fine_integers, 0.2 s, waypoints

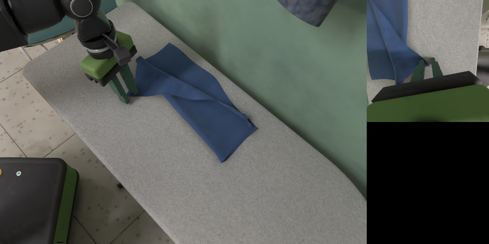R 249 -601 895, -13 -20 -97, -83 55 0, 22. Camera -92 -706 1462, 43 -5 -90, 0 -100 5
24927,-60118,89495,13853,-25789,1707,2167

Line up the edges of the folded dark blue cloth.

24941,-60098,89492,13884,-25834,1632,2164
